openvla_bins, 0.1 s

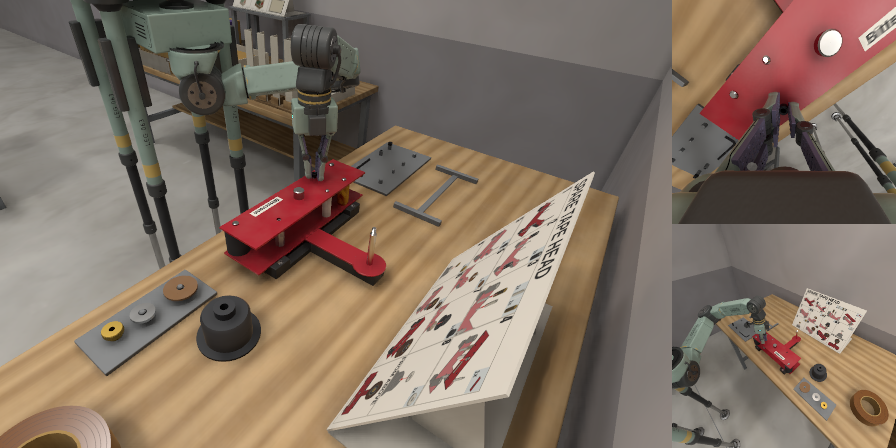R -47 -117 823, -4 79 62, -98 9 -17, 10. Base. Camera 522, 5 -79 -61

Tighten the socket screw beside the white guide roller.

128 128 128 128 128 128 54 128 128 128
